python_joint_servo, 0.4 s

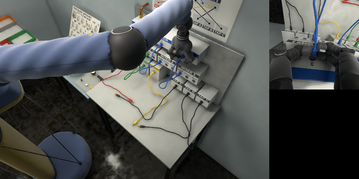R joints 103 46 -115 73 -70 11 16, 931 -497 1159, 11 2 -99, -20 98 0, 11, tips 0 -19 158, 15 15 160, -15 16 160. Torso joints 922. Base. Camera 254 -969 1961, 35 49 -80, 76 -64 -6
arm.servo_j([1.792, 0.801, -2.014, 1.268, -1.229, 0.194, 0.283])
arm.gripper.move(0.011)
arm.move_thumb(0.000, -0.019, 0.158)
arm.move_index(0.015, 0.015, 0.160)
arm.move_middle(-0.015, 0.016, 0.160)
torso.move(0.922)
base.move(0.000, 0.000, 0.000)

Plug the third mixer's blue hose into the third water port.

arm.servo_j([1.792, 0.800, -2.014, 1.267, -1.231, 0.195, 0.282])
arm.gripper.move(0.019)
arm.move_thumb(0.000, -0.021, 0.159)
arm.move_index(0.015, 0.020, 0.160)
arm.move_middle(-0.015, 0.020, 0.161)
